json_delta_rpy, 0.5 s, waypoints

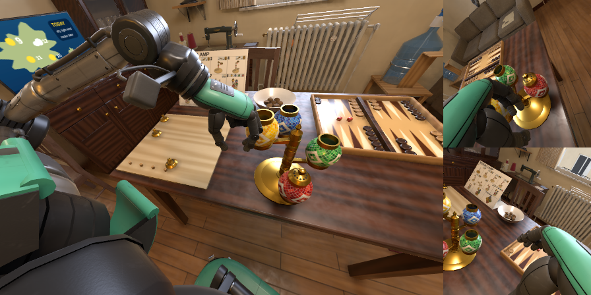R 512 -229 346, -10 37 -92, 73 66 19, 96, tips 15 -12 123, 21 106 124, 4 106 125, -13 107 122, -28 104 102. L 336 173 254, 1 0 -100, -59 81 -1, 30, tips 15 -24 125, 24 -69 125, 6 -69 126, -10 -40 66, -21 -39 59. Base. Head 35 37. Camera 153 50 476, 52 46 -72, 57 -81 -11

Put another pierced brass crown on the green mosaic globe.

{"right": {"position": {"x": -0.1, "y": 0.1, "z": 0.3}, "rotation": {"roll": -0.1, "pitch": 0.0, "yaw": 0.0}, "thumb": {"thumb_x": -0.1, "thumb_y": 0.0, "thumb_z": 0.0}}, "left": {"position": {"x": -36.2, "y": 186.1, "z": -14.1}, "rotation": {"roll": 0.3, "pitch": 0.5, "yaw": -0.1}, "thumb": {"thumb_x": 0.2, "thumb_y": -0.4, "thumb_z": 0.0}, "ring": {"ring_x": -0.1, "ring_y": 0.0, "ring_z": -0.4}, "little": {"little_x": 0.2, "little_y": 0.0, "little_z": 0.0}}, "base": {"forward": 0.1, "left": -0.1, "turn_left": 0.0}}
